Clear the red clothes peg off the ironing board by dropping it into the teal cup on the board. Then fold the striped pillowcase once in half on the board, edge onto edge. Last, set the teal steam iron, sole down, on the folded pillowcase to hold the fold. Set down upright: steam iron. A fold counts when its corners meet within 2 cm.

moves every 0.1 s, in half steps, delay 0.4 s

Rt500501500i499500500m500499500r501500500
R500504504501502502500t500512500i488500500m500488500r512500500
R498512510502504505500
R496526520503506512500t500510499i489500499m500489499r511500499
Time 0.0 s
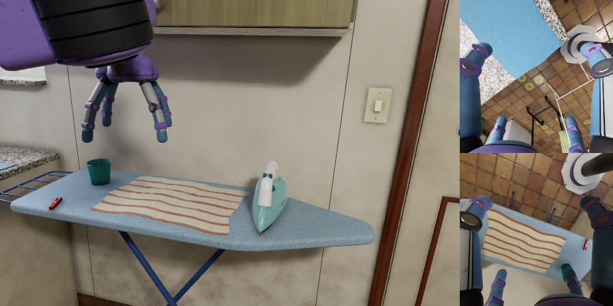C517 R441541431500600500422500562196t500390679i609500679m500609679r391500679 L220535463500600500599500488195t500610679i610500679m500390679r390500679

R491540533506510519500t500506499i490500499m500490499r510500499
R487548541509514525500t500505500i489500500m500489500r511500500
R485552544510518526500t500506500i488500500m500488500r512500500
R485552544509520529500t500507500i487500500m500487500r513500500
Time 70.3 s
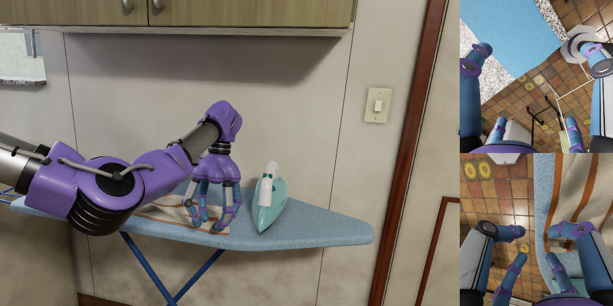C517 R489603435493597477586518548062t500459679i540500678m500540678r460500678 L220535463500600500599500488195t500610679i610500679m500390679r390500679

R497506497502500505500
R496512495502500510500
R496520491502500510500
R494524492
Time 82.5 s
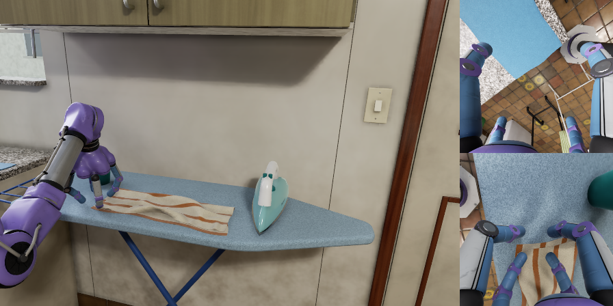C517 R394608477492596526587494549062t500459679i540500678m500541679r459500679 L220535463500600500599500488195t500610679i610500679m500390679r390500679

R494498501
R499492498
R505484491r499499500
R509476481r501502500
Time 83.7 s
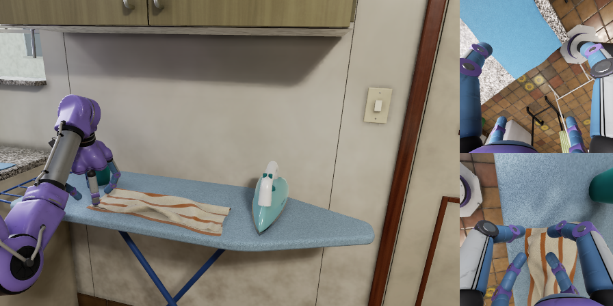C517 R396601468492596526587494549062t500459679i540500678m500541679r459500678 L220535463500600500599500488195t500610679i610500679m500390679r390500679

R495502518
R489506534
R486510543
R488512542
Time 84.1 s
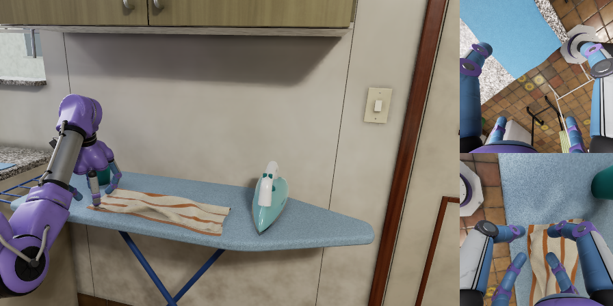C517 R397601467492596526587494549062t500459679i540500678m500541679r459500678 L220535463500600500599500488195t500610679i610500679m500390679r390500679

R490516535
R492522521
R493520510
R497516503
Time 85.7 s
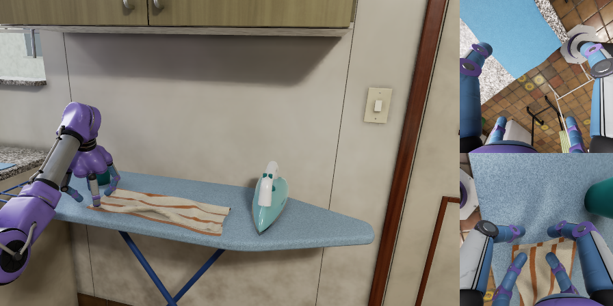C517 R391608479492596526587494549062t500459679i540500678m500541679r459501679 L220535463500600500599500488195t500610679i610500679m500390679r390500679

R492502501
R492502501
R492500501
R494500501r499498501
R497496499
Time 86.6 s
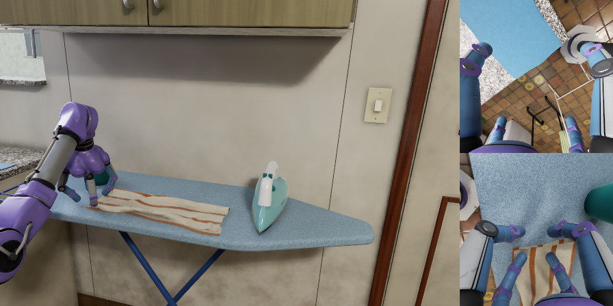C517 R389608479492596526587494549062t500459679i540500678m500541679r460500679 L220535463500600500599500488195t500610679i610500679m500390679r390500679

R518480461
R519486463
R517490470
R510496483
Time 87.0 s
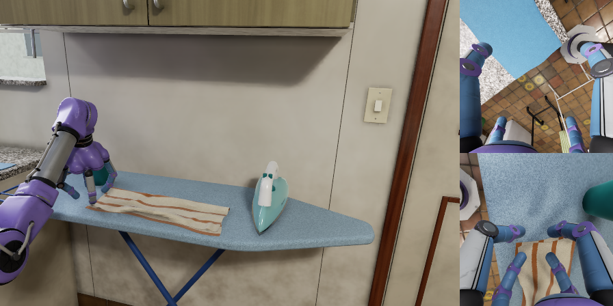C517 R390604476492596526587494549062t500459679i540500678m500541679r459499679 L220535463500600500599500488195t500610679i610500679m500390679r390500679

hold
hold
R525500493497500499500
R552498483495500498500
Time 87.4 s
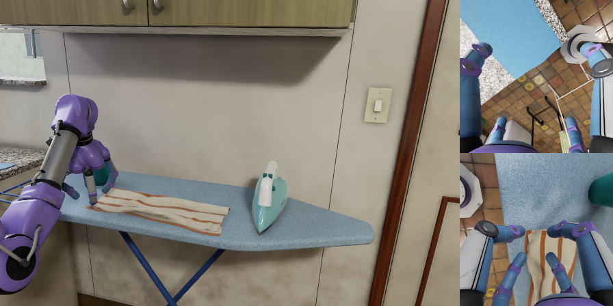C517 R394601469492596526587494549062t500459679i540500678m500541679r459500679 L220535463500600500599500488195t500610679i610500679m500390679r390500679

R576496475490500498500
R594496469488500497500
R604496467487500495500
R606496463487500495500
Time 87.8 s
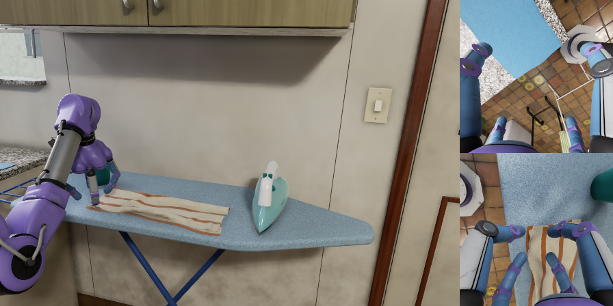C517 R397601468493597525587494549062t500459679i540500678m500541679r459500679 L220535463500600500599500488195t500610679i610500679m500390679r390500679

R605498464488500497500
R605498464488500497500
R605498464486500498500
R605500464482500499500
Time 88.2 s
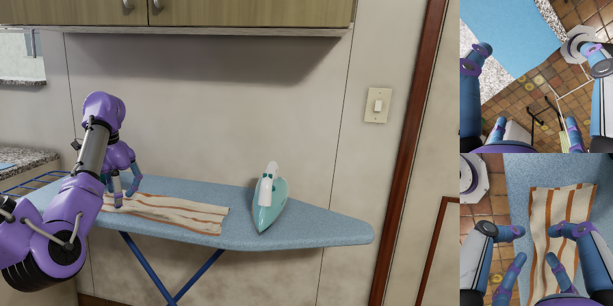C517 R417600461496599517587495550062t500459679i540500678m500541679r459500679 L220535463500600500599500488195t500610679i610500679m500390679r390500679

R606502463481500502500
R606502463482500504500
R606504462481500506500
R603506461479500507500
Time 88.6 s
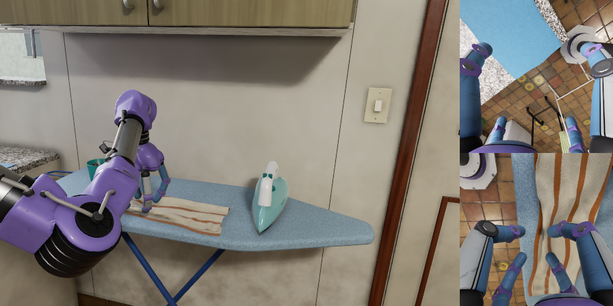C517 R440600452497600506587499550062t500459679i540500678m500541679r459500679 L220535463500600500599500488195t500610679i610500679m500390679r390500679

R599506462479500507500
R594506465480498505500
R575506473484498503500
R551506482489500500500
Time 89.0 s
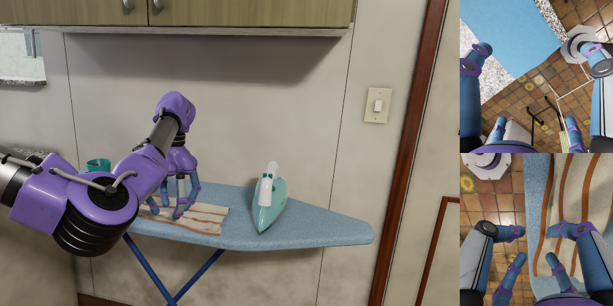C517 R462601444493599492586510550062t500459679i540500678m500541679r459500679 L220535463500600500599500488195t500610679i610500679m500390679r390500679

R525504491493500499500
hold
hold
hold
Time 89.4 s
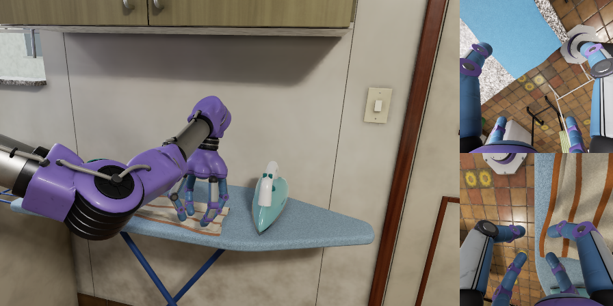C517 R480602437488597480585521548062t500459679i540500678m500541679r459500679 L220535463500600500599500488195t500610679i610500679m500390679r390500679

R501508502
R504516505
R504520505501500502500
R503520503502500504500
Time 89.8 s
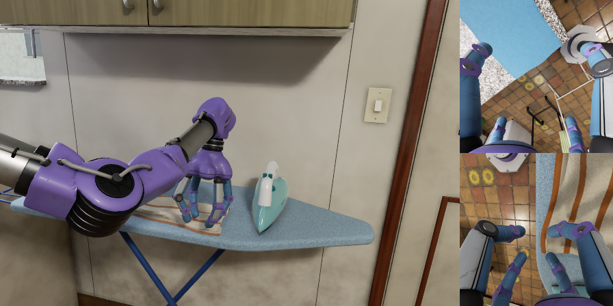C517 R482602436488597478585522548062t500459679i540500678m500541679r459500679 L220535463500600500599500488195t500610679i610500679m500390679r390500679

R503518501
R502514499501500502500
R500510500501500502500
R500506500501500502500
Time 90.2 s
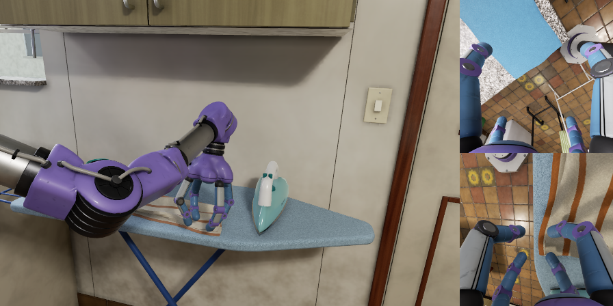C517 R483605437487597478585522548062t500459679i540500678m500541679r459500679 L220535463500600500599500488195t500610679i610500679m500390679r390500679

R499502498
R499500494
R498500490
R498500490
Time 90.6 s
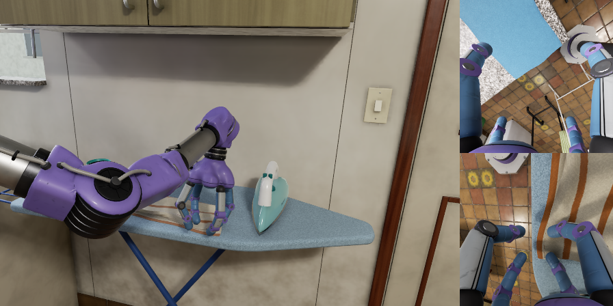C517 R483608437486597478584524548062t500459679i540500678m500541679r459500679 L220535463500600500599500488195t500610679i610500679m500390679r390500679

R500500489
R500500489
R499500492
R498498495
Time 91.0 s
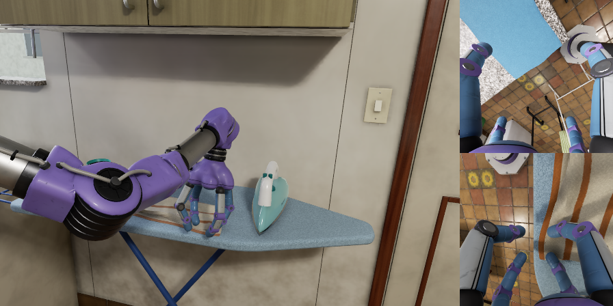C517 R483608435485597478584524548062t500459679i540500678m500541679r459500679 L220535463500600500599500488195t500610679i610500679m500390679r390500679

R499494498499500498500
R500488500
R500482504500500496500
R500476509500500496500
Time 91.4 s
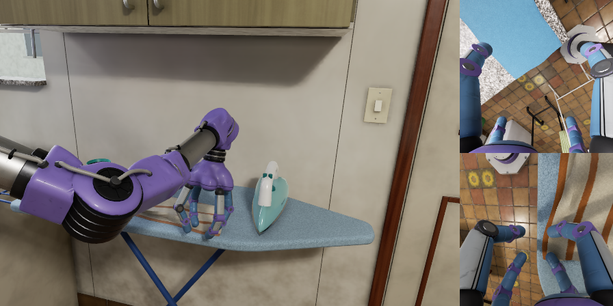C517 R482608433485597478584523548062t500459679i540500678m500541679r459500679 L220535463500600500599500488195t500610679i610500679m500390679r390500679

R499474513
R499478513
R501488508
hold
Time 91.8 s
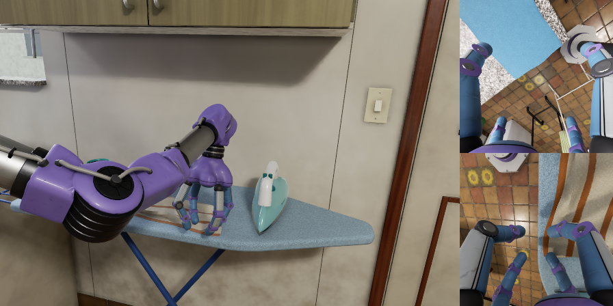C517 R482605434488597478585521548062t500459679i540500678m500541679r459500679 L220535463500600500599500488195t500610679i610500679m500390679r390500679

hold
R503480507504500494500t500494500i507500500m500506500r494500499
R509458516510500489500t500486500i515500500m500514500r486500499
R518436525517500484500
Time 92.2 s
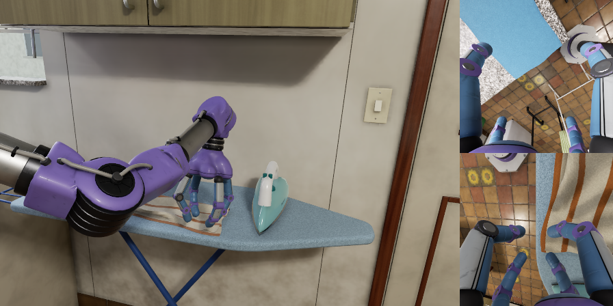C517 R483601436488597478585521548062t500459679i540500678m500541679r459500679 L220535463500600500599500488195t500610679i610500679m500390679r390500679

R525426532520498480500
R535422539521498478500
R542424545520498476500
R550430548516500477500
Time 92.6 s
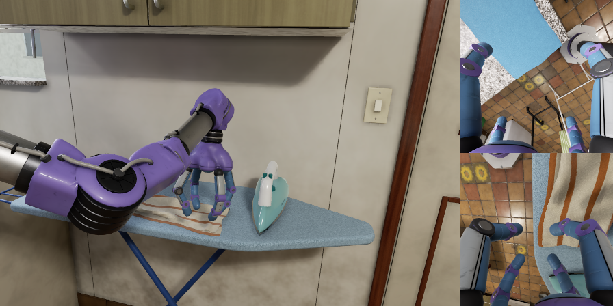C517 R484596438494598483586514549080t500450679i549500678m500549679r451500679 L220535463500600500599500488195t500610679i610500679m500390679r390500679

R555438550514500478500
R563448553511500480500
R568458553508498483500
R569472550505500491500
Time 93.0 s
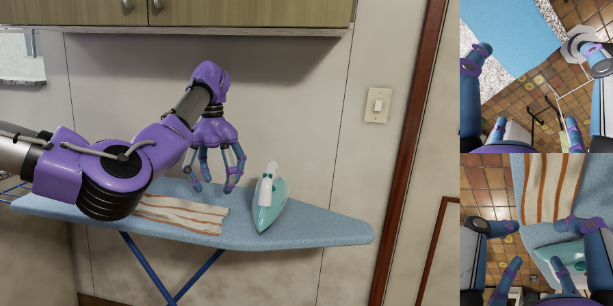C517 R493579447510599497586492550090t500445679i555500678m500554679r445500678 L220535463500600500599500488195t500610679i610500679m500390679r390500679

R567484547505500496500
R563496544
R562502540503500497500
R555506535503500497500
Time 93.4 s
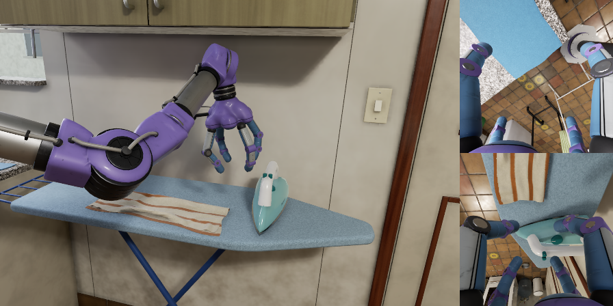C517 R507569459521598504584480550090t500445679i555500678m500554679r445500678 L220535463500600500599500487195t500610679i610500679m500390679r390500679

R548506529505500496500
R537504523
R523502516
R509502509
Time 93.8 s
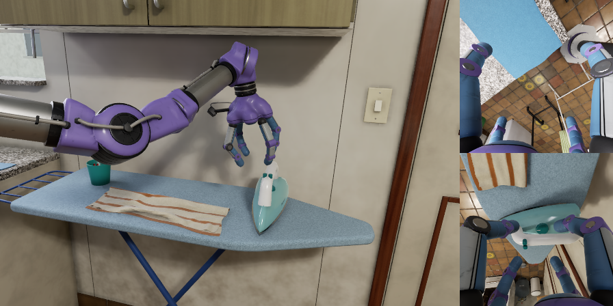C517 R521567468521598506585479549090t500445679i555500678m500554679r445500678 L220535463500600500599500488195t500610679i610500679m500390679r390500679

R503502503
hold
hold
R504518500
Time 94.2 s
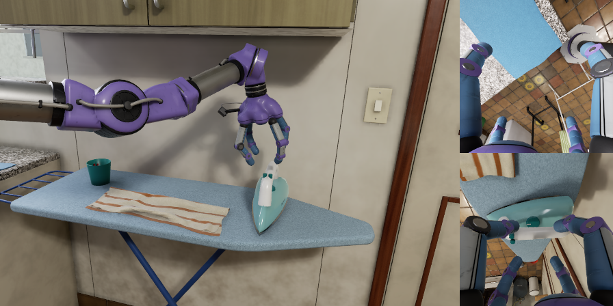C517 R527568472522597507584478549090t500445679i555500678m500554679r445500678 L220535463500600500599500488195t500610679i610500679m500390679r390500679

R510536502
R511548504500502500500
R511548504499504498500
R511548504
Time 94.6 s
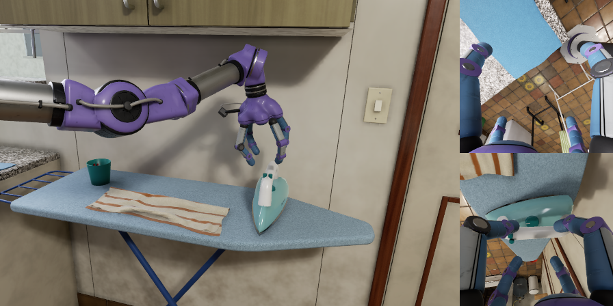C517 R528568472523597507584477549090t500445679i555500678m500554679r445500678 L220535463500600500599500488195t500610679i610500679m500390679r390500679

R511546506
R511540506502502499500
R508532503
R505518502502502499500
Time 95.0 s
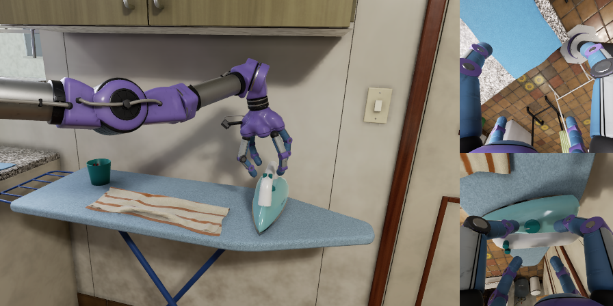C517 R530578472523597506585477548090t500445679i555500678m500554679r445500678 L220535463500600500599500488195t500610679i610500679m500390679r390500679

hold
R503500501
Rt500505500i496500500m500495500r504500500
hold
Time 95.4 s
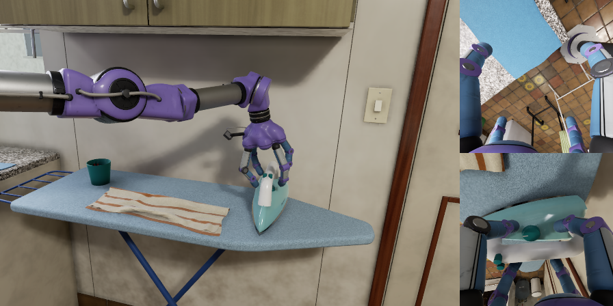C517 R532586473523597507585477547090t500445679i555500678m500554679r445500678 L220535463500600500599500488195t500610679i610500679m500390679r390500679

Rt500505500i496500500m500495500r504500500
Rt500504500i496500500m500495500r504500500
Rt500504500i496500500m500495500r504500500
Rt500504500i496500500m500495500r504500500
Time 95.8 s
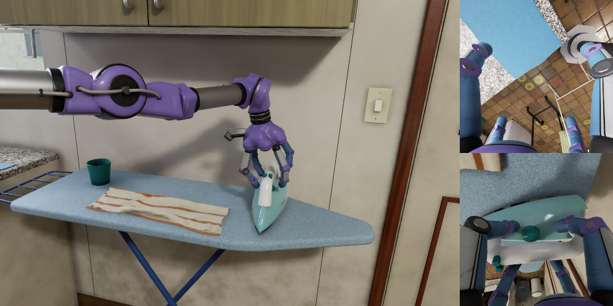C517 R532587473523597507586476546085t500448679i554500678m500552679r447500678 L220535463500600500599500488195t500610679i610500679m500390679r390500679

Rt500504500i496500500m500495500r504500500
Rt500504500i496500500m500495500r504500500
Rt500504500i496500500m500495500r504500500
Rt500504500i496500500m500495500r504500500
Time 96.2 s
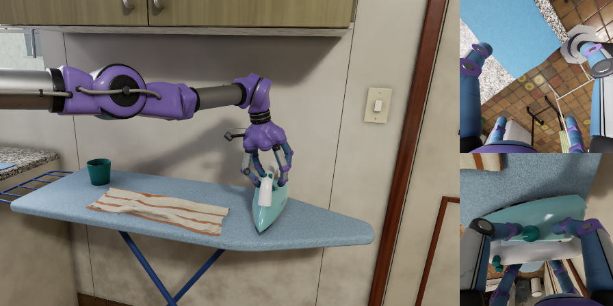C517 R532587473523597507585476546074t500453679i549500678m500546679r451500678 L220535463500600500599500488195t500610679i610500679m500390679r390500679

Rt500504500i496500500m500495500r504500500
Rt500504500i496500500m500495500r504500500
Rt500504500i496500500m500495500r504500500
Rt500504500i496500500m500495500r504500500
